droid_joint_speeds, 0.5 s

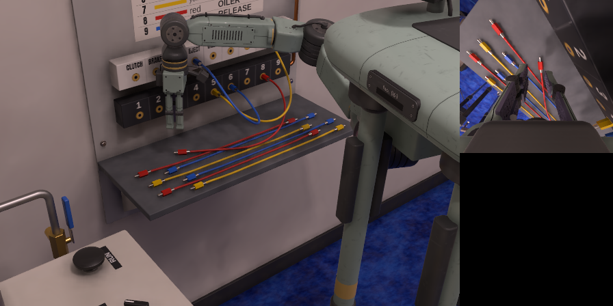R joints 10 104 -86 86 104 -93 10, 689 326 918, 0 4 -100, 92 -39 -1, 30. Torso joints 614. Base. Camera -605 657 1637, 80 -30 -53, -35 -94 -1

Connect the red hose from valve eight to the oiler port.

[0.14, -0.15, -0.16, 0.24, -0.21, 0.17, -0.09, 0.75, 0.000, 0.000, 0.000, 0.000]
